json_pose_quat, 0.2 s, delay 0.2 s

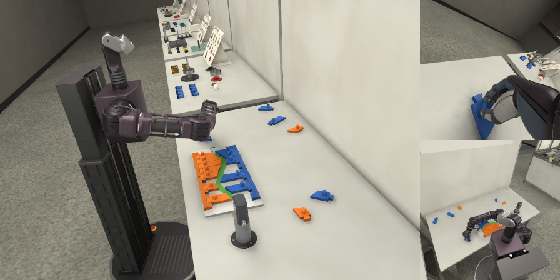R 302 232 19, 0 -1 -100, -58 81 -1, 9, tips 13 27 104, 20 48 105, 5 49 106, -8 34 52, -17 33 47. Base. Camera 604 -1201 773, -16 87 -47, 99 11 -13
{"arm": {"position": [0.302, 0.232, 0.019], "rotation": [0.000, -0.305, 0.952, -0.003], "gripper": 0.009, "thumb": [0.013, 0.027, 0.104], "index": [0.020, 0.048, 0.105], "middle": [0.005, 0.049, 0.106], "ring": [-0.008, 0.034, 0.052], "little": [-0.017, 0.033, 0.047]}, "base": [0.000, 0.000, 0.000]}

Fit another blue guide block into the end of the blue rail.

{"arm": {"position": [0.302, 0.232, 0.061], "gripper": 0.000, "thumb": [0.014, 0.037, 0.101], "index": [0.018, 0.042, 0.103], "middle": [0.005, 0.042, 0.103], "ring": [-0.008, 0.034, 0.050], "little": [-0.017, 0.033, 0.044]}}
